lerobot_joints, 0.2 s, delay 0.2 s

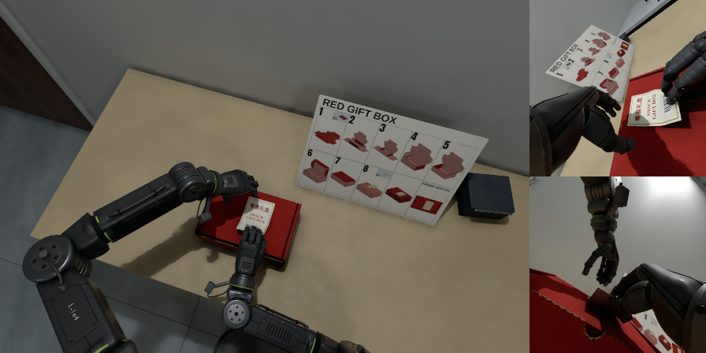R joints 20 -2 -78 92 105 80 -91, 442 132 108, 85 6 -52, 52 -9 85, 0, tips 13 35 104, 18 43 105, 3 44 105, -10 44 101, -23 40 92. L joints 67 58 -77 103 89 -46 -19, 523 170 129, 5 -7 -100, -53 85 -9, 50, tips 13 -8 105, 18 -72 106, 4 -68 105, -11 -66 102, -23 -68 92. Torso joints 708. Base. Camera 220 43 1027, 38 8 -92, 21 -98 0
{"right_j1.pos": 19.8, "right_j2.pos": -2.3, "right_j3.pos": -77.8, "right_j4.pos": 92.2, "right_j5.pos": 104.8, "right_j6.pos": 79.7, "right_j7.pos": -91.0, "right_grip.pos": 0, "right_thumb_x.pos": 13.0, "right_thumb_y.pos": 35.2, "right_thumb_z.pos": 103.9, "right_index_x.pos": 18.1, "right_index_y.pos": 43.2, "right_index_z.pos": 105.0, "right_middle_x.pos": 3.5, "right_middle_y.pos": 44.5, "right_middle_z.pos": 105.2, "right_ring_x.pos": -9.9, "right_ring_y.pos": 43.6, "right_ring_z.pos": 101.2, "right_little_x.pos": -23.0, "right_little_y.pos": 40.3, "right_little_z.pos": 91.8, "left_j1.pos": 67.2, "left_j2.pos": 57.6, "left_j3.pos": -76.8, "left_j4.pos": 103.2, "left_j5.pos": 89.3, "left_j6.pos": -46.1, "left_j7.pos": -18.8, "left_grip.pos": 62, "left_thumb_x.pos": 12.7, "left_thumb_y.pos": -7.8, "left_thumb_z.pos": 104.7, "left_index_x.pos": 17.9, "left_index_y.pos": -72.3, "left_index_z.pos": 105.7, "left_middle_x.pos": 3.7, "left_middle_y.pos": -67.7, "left_middle_z.pos": 105.4, "left_ring_x.pos": -10.9, "left_ring_y.pos": -65.6, "left_ring_z.pos": 101.8, "left_little_x.pos": -23.1, "left_little_y.pos": -67.7, "left_little_z.pos": 91.6, "t1.pos": 708.4, "forward.pos": 0.0, "left.pos": 0.0, "turn_left.pos": 0.0}

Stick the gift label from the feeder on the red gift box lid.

{"right_j1.pos": 19.3, "right_j2.pos": -2.8, "right_j3.pos": -78.0, "right_j4.pos": 90.7, "right_j5.pos": 104.1, "right_j6.pos": 80.2, "right_j7.pos": -90.1, "right_grip.pos": 0, "right_thumb_x.pos": 15.6, "right_thumb_y.pos": 45.2, "right_thumb_z.pos": 100.1, "right_index_x.pos": 17.5, "right_index_y.pos": 37.1, "right_index_z.pos": 102.1, "right_middle_x.pos": 3.8, "right_middle_y.pos": 40.7, "right_middle_z.pos": 103.0, "right_ring_x.pos": -9.9, "right_ring_y.pos": 43.5, "right_ring_z.pos": 101.1, "right_little_x.pos": -23.1, "right_little_y.pos": 40.3, "right_little_z.pos": 91.8, "left_j1.pos": 66.5, "left_j2.pos": 52.7, "left_j3.pos": -78.0, "left_j4.pos": 102.9, "left_j5.pos": 84.3, "left_j6.pos": -45.1, "left_j7.pos": -14.9, "left_grip.pos": 47, "left_thumb_x.pos": 12.7, "left_thumb_y.pos": -14.1, "left_thumb_z.pos": 104.7, "left_index_x.pos": 17.9, "left_index_y.pos": -67.5, "left_index_z.pos": 105.7, "left_middle_x.pos": 3.7, "left_middle_y.pos": -59.6, "left_middle_z.pos": 105.4, "left_ring_x.pos": -10.9, "left_ring_y.pos": -57.5, "left_ring_z.pos": 101.8, "left_little_x.pos": -23.1, "left_little_y.pos": -58.6, "left_little_z.pos": 91.6, "t1.pos": 708.4, "forward.pos": 0.0, "left.pos": 0.0, "turn_left.pos": 0.0}
